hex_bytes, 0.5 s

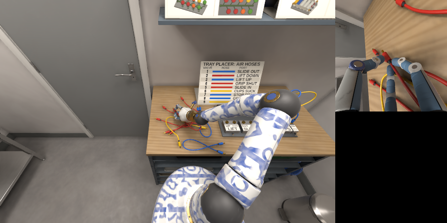R 64 701 579, -43 62 65, 34 79 -52, 15, tips 0 -25 148, 10 5 148, -10 5 148. Base. Head 0 50. Camera 734, 0 77 64, 100 0 0

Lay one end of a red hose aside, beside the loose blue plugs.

800800800800800800FFF800869803800800800800800800800800800800800
